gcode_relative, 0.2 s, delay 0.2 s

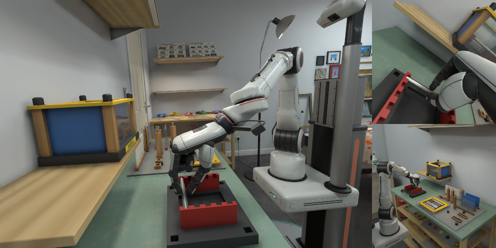R 580 350 82, 22 1 -98, 98 0 22, 0, tips 21 52 176, 23 82 178, 9 65 89, -15 61 79, -31 59 72. Base. Camera 599 813 342, -7 -98 -18, -100 8 -5

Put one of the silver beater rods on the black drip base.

G91 G1 X-2.8 Y-9.5 Z23.4 A0.0 B0.0 C0.0 S0.0
M100 (thumb) -0.5 -1.3 0.2
M100 (middle) 0.1 -1.9 3.7
M100 (ring) 0.3 -1.9 4.1
M100 (little) -0.3 -1.0 2.5
